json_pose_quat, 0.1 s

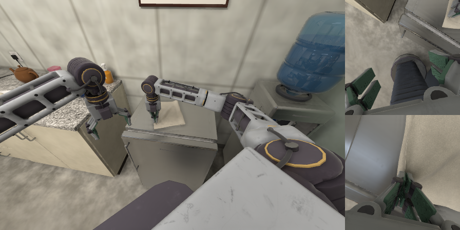R 609 -282 31, 0 -1 -100, -49 -87 0, 2. L 505 -47 189, 0 0 -100, 0 -100 0, 112. Camera 95 -50 573, 60 -42 -68, -58 -82 0
{"right": {"position": [0.609, -0.282, 0.031], "rotation": [0.002, 0.968, -0.251, 0.002], "gripper": 0.002}, "left": {"position": [0.505, -0.047, 0.189], "rotation": [0.001, -1.000, 0.000, 0.001], "gripper": 0.112}}

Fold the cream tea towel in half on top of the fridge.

{"right": {"rotation": [0.001, 0.968, -0.250, -0.002], "gripper": 0.000}, "left": {"rotation": [0.000, -1.000, 0.000, 0.000]}}
